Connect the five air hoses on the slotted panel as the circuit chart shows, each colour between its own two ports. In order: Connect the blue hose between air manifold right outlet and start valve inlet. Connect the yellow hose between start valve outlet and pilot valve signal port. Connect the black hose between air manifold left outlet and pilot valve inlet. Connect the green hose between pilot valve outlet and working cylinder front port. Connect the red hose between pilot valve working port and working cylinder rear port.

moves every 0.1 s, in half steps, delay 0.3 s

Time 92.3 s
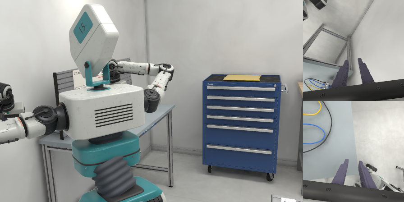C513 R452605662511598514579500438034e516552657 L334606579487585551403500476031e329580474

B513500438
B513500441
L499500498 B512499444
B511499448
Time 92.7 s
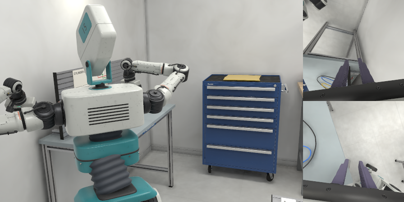C513 R473605664513598511564500423034e535552646 L341606607498585553400500497031e314580506

R500500500 B510500452
B510500455
B509500458
B508499462
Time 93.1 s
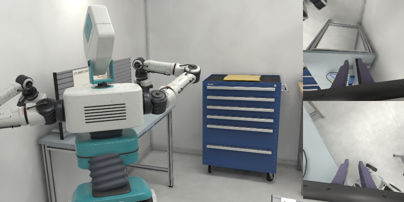C513 R489605663515598509552500414034e549552634 L350606627506585553401500512031e307580535

B507499467
B506500471
B505500475
L497500499 B505500479
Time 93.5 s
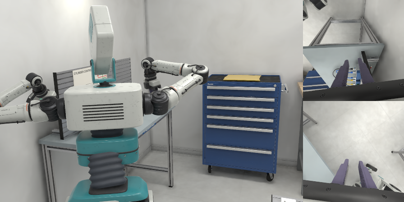C513 R504605660516598507539500408034e558552623 L361606644514585551403500526031e305580557

R500500500 B504500483
R498500501 B503500487
L499500498 B501500492
B500500496
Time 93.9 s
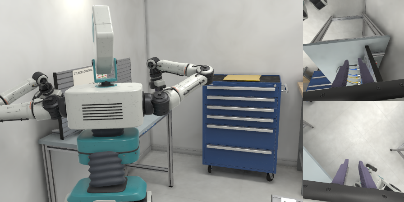C513 R511605657517598506532500405034e563552616 L367606652517585550406500533031e306580570

hold
hold
L480506509
L457512517502502499500
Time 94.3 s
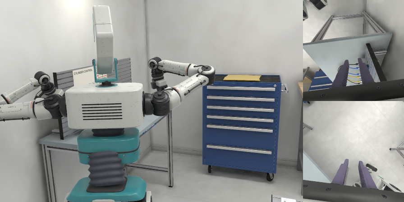C513 R513605656517598505530500405034e564552614 L369606654519585550406500535031e306580574

L439518523
L431524528502502499500
L429528533503502501500
L431530537503502501500e504514486
